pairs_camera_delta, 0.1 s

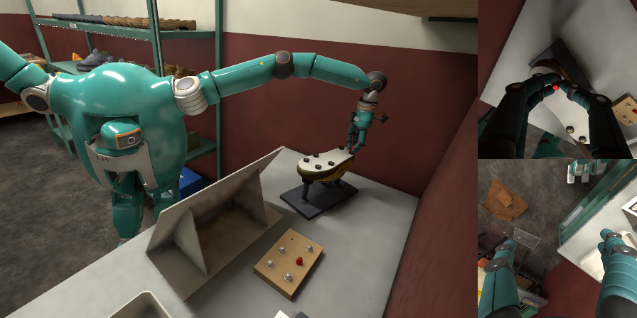R -677 -131 432, -4 86 51, 100 0 8, 126, tips 0 -75 146, 12 74 147, -12 74 147. L 425 -42 886, -3 86 51, -8 51 -86, 4, tips 0 12 144, 12 -8 144, -12 -11 146. Base. Camera 600, 4 -86 -51

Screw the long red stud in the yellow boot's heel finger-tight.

R: position x=+0 y=+0 z=+0 | L: position x=-2 y=+0 z=+2 rotation rx=-0.9 ry=+23.1 rz=+13.7 grip=-4 thumb thumb_x=+0 thumb_y=-19 thumb_z=-10 index index_x=+0 index_y=+8 index_z=-3 middle middle_x=+0 middle_y=+15 middle_z=-7 | base forward=+0 left=+0 turn_left=+0.0
